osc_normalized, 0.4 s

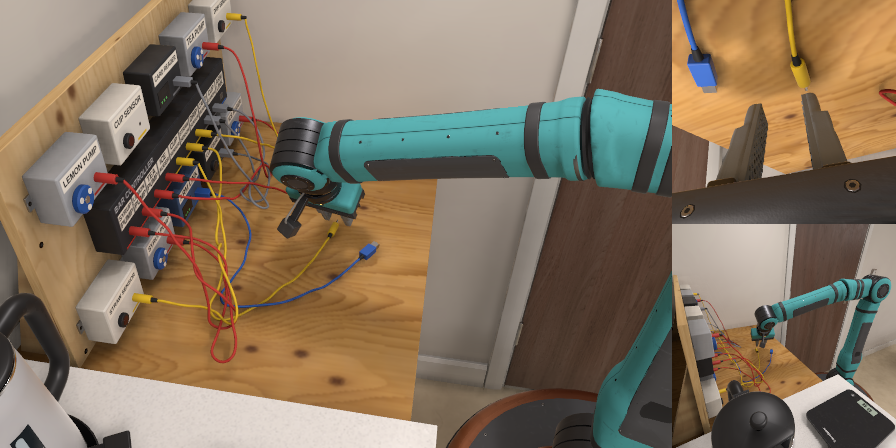R 409 -383 60, -28 -41 -87, 83 -57 0, 28. Camera 555 428 738, -13 -75 -65, -98 18 -1

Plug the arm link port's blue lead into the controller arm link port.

[-0.104, 0.175, -0.020, -0.234, 0.192, -0.175, 0.48]
